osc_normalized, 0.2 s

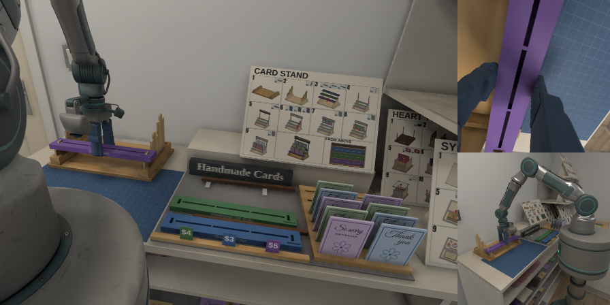R 596 0 77, -8 3 -100, -93 37 8, 51. Base. Camera -216 -193 478, 86 -25 -45, -24 -97 8

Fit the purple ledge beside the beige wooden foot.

[0.000, 0.001, -0.002, 0.000, 0.000, 0.000, -0.47, 0.000, 0.000, 0.000]
